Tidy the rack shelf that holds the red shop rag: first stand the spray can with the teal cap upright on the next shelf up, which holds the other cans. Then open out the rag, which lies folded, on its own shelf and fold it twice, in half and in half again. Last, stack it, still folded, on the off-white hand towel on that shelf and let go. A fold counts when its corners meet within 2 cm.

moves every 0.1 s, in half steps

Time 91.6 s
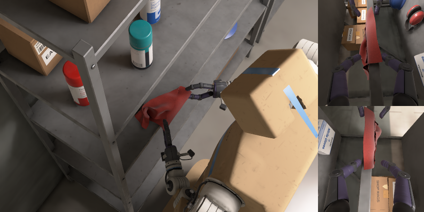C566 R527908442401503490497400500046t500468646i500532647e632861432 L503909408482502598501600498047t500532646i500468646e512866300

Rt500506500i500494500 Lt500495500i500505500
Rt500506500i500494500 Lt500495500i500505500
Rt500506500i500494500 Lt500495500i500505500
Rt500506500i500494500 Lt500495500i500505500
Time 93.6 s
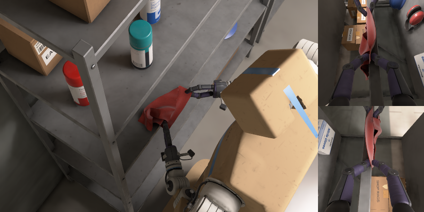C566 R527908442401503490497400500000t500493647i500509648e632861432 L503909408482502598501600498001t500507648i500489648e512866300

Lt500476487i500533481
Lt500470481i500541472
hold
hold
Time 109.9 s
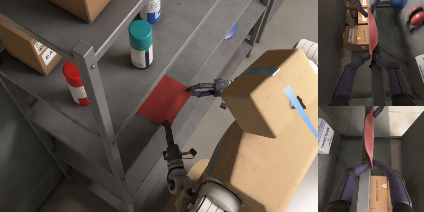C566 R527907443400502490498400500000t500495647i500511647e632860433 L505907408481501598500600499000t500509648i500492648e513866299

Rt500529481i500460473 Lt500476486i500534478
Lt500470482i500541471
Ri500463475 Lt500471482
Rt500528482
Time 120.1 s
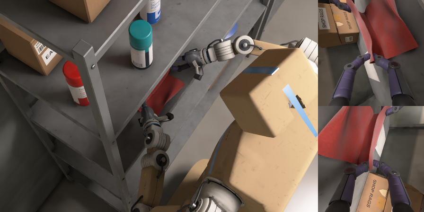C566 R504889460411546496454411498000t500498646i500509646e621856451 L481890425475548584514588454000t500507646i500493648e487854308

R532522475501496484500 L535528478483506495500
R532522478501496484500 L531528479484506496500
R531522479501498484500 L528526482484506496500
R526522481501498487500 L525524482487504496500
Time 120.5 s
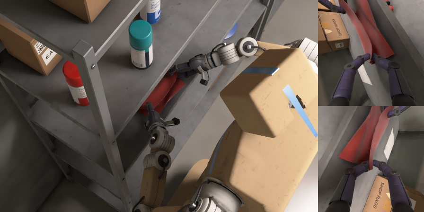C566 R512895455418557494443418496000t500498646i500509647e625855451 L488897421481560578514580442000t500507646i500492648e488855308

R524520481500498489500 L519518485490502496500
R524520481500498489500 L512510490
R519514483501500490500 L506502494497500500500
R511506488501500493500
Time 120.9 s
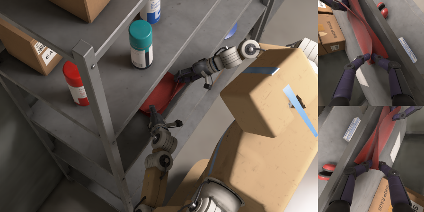C566 R516899452422562494438422495000t500498646i500509647e627855451 L491900419482563576515578439000t500507646i500492648e489856308

L500496497
hold
hold
hold
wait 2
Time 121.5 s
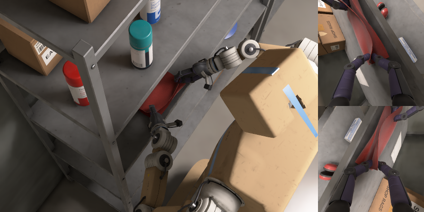C566 R516900452423563494437423495000t500498645i500509647e627855451 L491900419482563575514578439000t500507646i500492648e489856308

R499494499500500503500 L500496497
R494482503500500508500 L496482502506500500500
R490468507500500511500 L490466505513500501500
R487460507499500513500 L486460506516500504500
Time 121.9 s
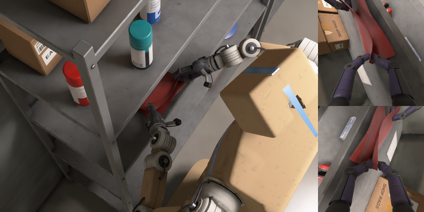C566 R515896453420559494441420495000t500498646i500509647e627854451 L489896420481560578514580442000t500507646i500492648e488855307

R485460507499500516500 L486460506516498504500e487494496
R482462510499500516500 L483464509514498502500
R481464512500502514500 L480466509513496504500
R479464513500504514500 L478464512513494504500
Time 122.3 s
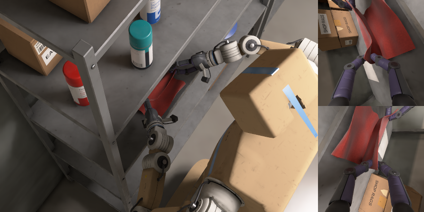C566 R510888456413549494451413496000t500498646i500509646e627854452 L485888423478550584513587452000t500507646i500492648e486854306

R479464513500504514500 L481466512513496504500i500541470
R478464512499502516500 L479466510514496505500
R479466510499502513500 L480468509513496504500
R490480505500502508500 L489480506509498503500
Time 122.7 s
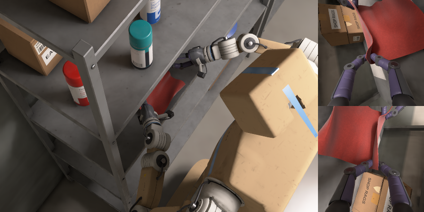C566 R506881459409542495458409498000t500498646i500508646e625855452 L481881425475542587512591459000t500507646i500492648e486854307

R497490500 L497492500504498501500
hold
L501498496
hold
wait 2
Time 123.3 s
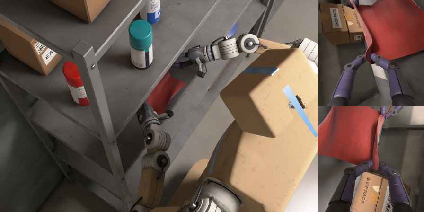C566 R505880459408540496460408498000t500498646i500508646e625855452 L480881426474541587512591461000t500507646i500492648e486854307

R510474490500498508500 L511474488509502503500
R518452484498498517500 L522452480517506505500
R524442481498496520500 L526442475520506505500
R522442480499496521500 L525444477520504505500
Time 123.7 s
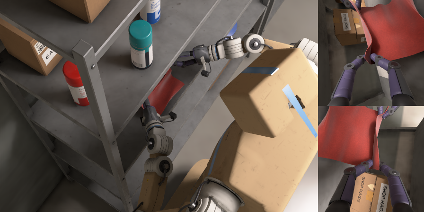C566 R508874457406533494467406498000t500498646i500508646e630854450 L483874423475533591509594468000t500507646i500492648e486855302

R519444480499496521500 L525444477520506505500
R521448481499496518500 L522448477518506504500
R521450478498494514500 L522448477516506504500e494496478
R521450475499494513500 L522450477513506504500e491492478
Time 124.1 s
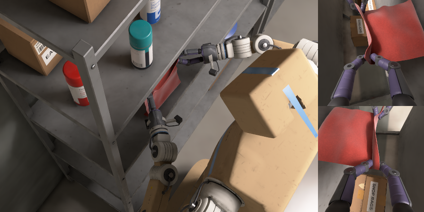C566 R513861453402519490481402499000t500498646i500508646e636852449 L489861418479519596505598481000t500507646i500492648e486855297

R521450475499496513500 L522450474513508504500e492492479
R521452475499494513500 L521452475513506501500e494494478
R521454475497494511500 L521454475513506501500
R521458478499494510500 L519456477511506503500
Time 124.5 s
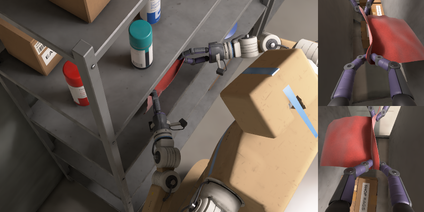C566 R517851448401510486490401499000t500498646i500508646e641850448 L493851413483510598502599490000t500507646i500492648e485853292

R512472487 L512470484
R504488493 L506486494503502500500
R500496497500500503500 L501498499
hold
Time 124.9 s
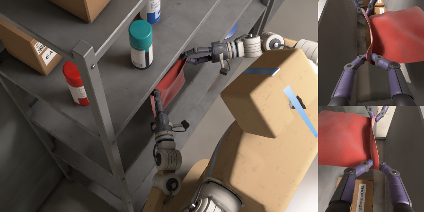C566 R519847446401508485492400499000t500498646i500508646e643849448 L495847412485508599502600493000t500507646i500492648e485853291

hold
hold
hold
hold
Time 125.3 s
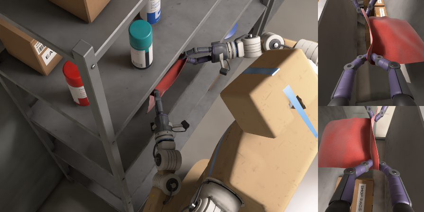C566 R519847446401507485493400499000t500498646i500508646e643849448 L495847412485507599502600493000t500507646i500492648e485853290

hold
hold
hold
hold
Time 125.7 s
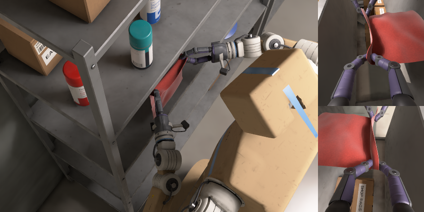C566 R519847446401507485493400499000t500498646i500508646e643849448 L495847412485508599502600493000t500507646i500492648e485853290

hold
hold
hold
hold
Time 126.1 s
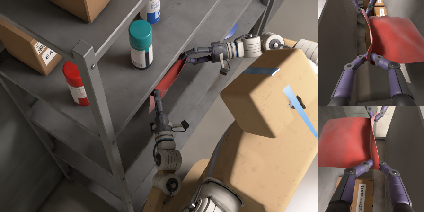C566 R519847446401507485493400499000t500498646i500508646e643849448 L495847412485508599502600493000t500507646i500492648e485853290

hold
hold
hold
hold
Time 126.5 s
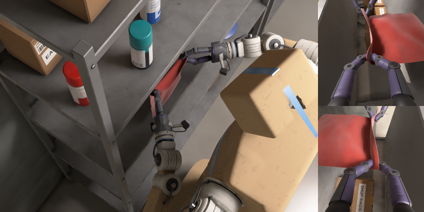C566 R519847446401507485493400499000t500498646i500508646e643849448 L495847412485508599502600493000t500507646i500492648e485853290

hold
hold
hold
hold
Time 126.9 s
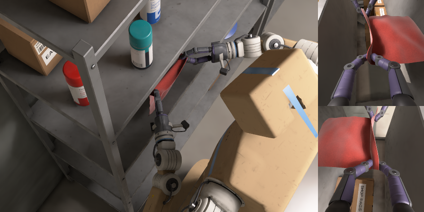C566 R519847446401507485493400499000t500498646i500508646e643849448 L495847412485508599502600493000t500507646i500492648e485853290

R522500477500494500500 L519500474501510501500
R541502456500488503500 L537504452504520501500
R548502446499486504500 L545504444504524501500
R545506446499486504500 L545504446504526501500
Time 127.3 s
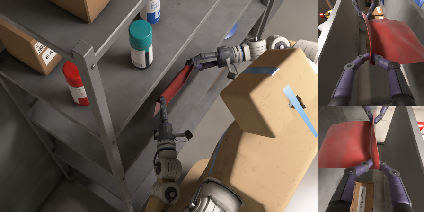C566 R526848439403506478494400499000t500498646i500508646e649846445 L501848404496506600500600494000t500507646i500492648e483849282

R543512452500486503500 L540512452504524501500
R534522461500486503500 L533524460503522500500
R522544477 L522544474503514500500
R511562488 L508562488
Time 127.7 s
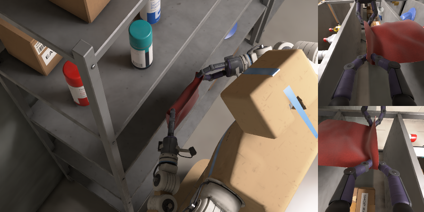C566 R532852431405504470496400499000t500498646i500509646e655843441 L508853396510504599499600496000t500507646i500492648e483846274

R506572494 L504572496
R501574499 L501572499e516518509
R494568506 L496570504499498501500e513518515
R486560512501504496500 L488562513497494500500e515520522
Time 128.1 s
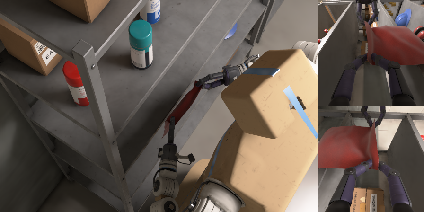C566 R533870431405503470497400499000t500498646i500509646e651848438 L508870396511503599499600497000t500507646i500492648e487850275

R475548523501508493500 L477546525494486500500
R466536533503510491500 L467536535492482500500
R460528539503510489500 L461528541489480500500
R459524538504512487500 L460522539487478499500
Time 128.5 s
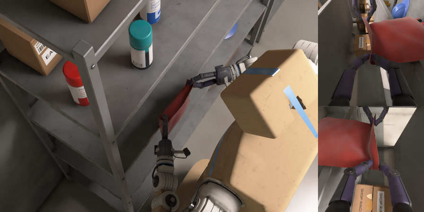C566 R525879438403509476491400498000t500498646i500509646e644853439 L501879404499508600500600492000t500507646i500492648e490854282

R457518539504512487500 L459518541486478500500
R457512539502512486500 L457512539484480499500
R454510539502512483500 L456508541483480498500
R456508538502512483500 L456508541486482498500
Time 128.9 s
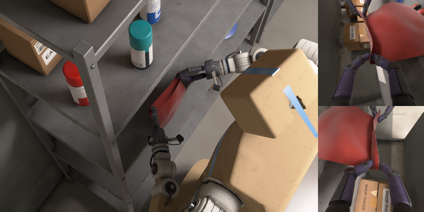C566 R515884447403519485481402498000t500498646i500509646e635856441 L491883413485519597503598481000t500507646i500492648e492857291

R456506538502512486500 L459506541486484498500
R457504537504512487500 L461504538486486498500e493498548
R461500535503510489500 L463500534489488497500e490494546
R464498532501508490500 L464498532491488497500e491494544
